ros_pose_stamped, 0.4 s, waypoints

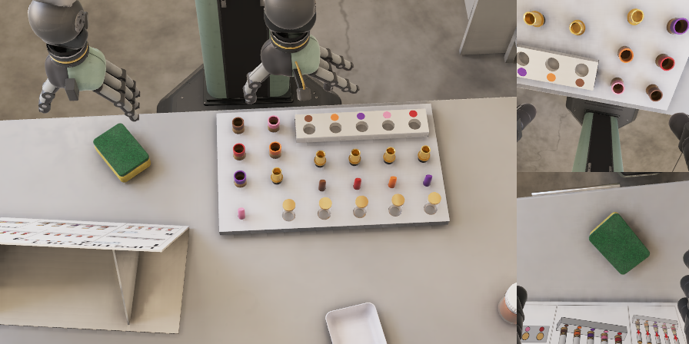R 450 -251 1076, 0 0 -100, 0 100 0, 126, tips 0 -75 145, 23 74 147, 0 74 147, -23 74 147. L 432 83 1070, -1 2 -100, 13 -99 -2, 114, tips 0 67 145, 23 -103 129, 0 -64 147, -23 -103 129. Base. Camera 1197 31 2255, -46 0 -89, 3 100 -2
right_pose: {position: {x: 0.4504, y: -0.2509, z: 1.0762}, orientation: {x: 0.000, y: -1.000, z: 0.000, w: 0.000}}
right_gripper: {position: 0.1261}
right_thumb: {thumb_x: 0.0000, thumb_y: -0.0753, thumb_z: 0.1451}
right_index: {index_x: 0.0230, index_y: 0.0736, index_z: 0.1467}
right_middle: {middle_x: 0.0000, middle_y: 0.0736, middle_z: 0.1467}
right_ring: {ring_x: -0.0230, ring_y: 0.0736, ring_z: 0.1467}
left_pose: {position: {x: 0.4319, y: 0.0828, z: 1.0700}, orientation: {x: -0.998, y: -0.064, z: 0.005, w: 0.008}}
left_gripper: {position: 0.1135}
left_thumb: {thumb_x: 0.0000, thumb_y: 0.0668, thumb_z: 0.1454}
left_index: {index_x: 0.0230, index_y: -0.1025, index_z: 0.1293}
left_middle: {middle_x: 0.0000, middle_y: -0.0644, middle_z: 0.1469}
left_ring: {ring_x: -0.0230, ring_y: -0.1025, ring_z: 0.1293}
base: {forward: 0.0000, left: 0.0000, turn_left: 0.000}

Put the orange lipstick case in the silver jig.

right_pose: {position: {x: 0.4506, y: -0.2511, z: 1.0759}, orientation: {x: 0.001, y: -1.000, z: 0.000, w: 0.000}}
left_pose: {position: {x: 0.4757, y: 0.0671, z: 1.0317}, orientation: {x: -0.983, y: -0.184, z: 0.005, w: 0.017}}
left_gripper: {position: 0.0872}
left_thumb: {thumb_x: 0.0000, thumb_y: 0.0555, thumb_z: 0.1451}
left_index: {index_x: 0.0230, index_y: -0.1024, index_z: 0.1286}
left_middle: {middle_x: 0.0000, middle_y: -0.0471, middle_z: 0.1469}
left_ring: {ring_x: -0.0230, ring_y: -0.1024, ring_z: 0.1286}
base: {forward: 0.0001, left: -0.0001, turn_left: -0.001}
